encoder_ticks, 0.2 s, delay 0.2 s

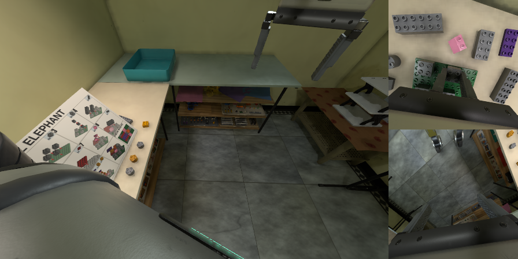R joints 104 12 -71 77 -80 114 -110, 444 -24 1219, 0 0 -100, 0 100 0, 110. L joints 78 111 -138 69 -67 34 64, 18 714 813, -7 16 -98, 91 42 0, 30. Torso joints 477. Base. Head 25 50. Camera 110 32 1345, 58 27 -77, 42 -91 0
3234,2181,1235,2925,1135,3341,794,110,2933,3306,474,2832,1282,2432,2780,30,477,0,0,2048,2333,2617

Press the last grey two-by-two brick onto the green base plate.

3234,2181,1235,2925,1135,3341,794,110,2943,3302,462,2824,1290,2431,2774,20,477,0,0,2048,2333,2617
